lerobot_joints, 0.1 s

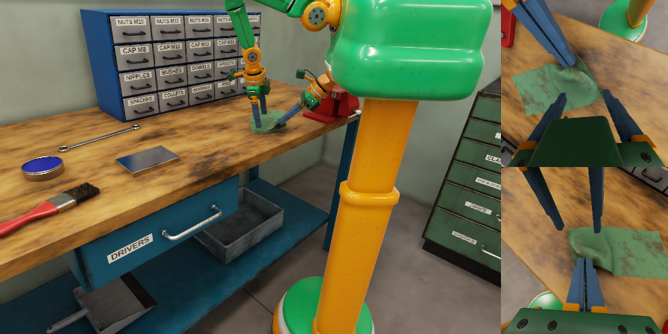R joints 40 -8 -98 93 -160 56 26, 203 222 918, 14 65 -74, 99 -14 6, 2. L joints 4 116 -73 135 17 -9 -24, 192 298 931, 26 -19 -95, -91 27 -31, 66. Torso joints 900. Camera -830 361 1293, 88 -3 -48, -1 -100 4
{"right_j1.pos": 39.7, "right_j2.pos": -8.1, "right_j3.pos": -98.0, "right_j4.pos": 93.4, "right_j5.pos": -159.8, "right_j6.pos": 56.1, "right_j7.pos": 25.5, "right_grip.pos": 2, "left_j1.pos": 4.3, "left_j2.pos": 116.0, "left_j3.pos": -72.9, "left_j4.pos": 135.4, "left_j5.pos": 16.5, "left_j6.pos": -9.5, "left_j7.pos": -24.3, "left_grip.pos": 83, "t1.pos": 900.3}

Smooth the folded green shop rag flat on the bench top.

{"right_j1.pos": 40.0, "right_j2.pos": -8.3, "right_j3.pos": -97.6, "right_j4.pos": 94.3, "right_j5.pos": -159.5, "right_j6.pos": 57.2, "right_j7.pos": 25.7, "right_grip.pos": 0, "left_j1.pos": 24.1, "left_j2.pos": 115.3, "left_j3.pos": -92.5, "left_j4.pos": 136.9, "left_j5.pos": 9.6, "left_j6.pos": -10.8, "left_j7.pos": -18.7, "left_grip.pos": 83, "t1.pos": 900.3}
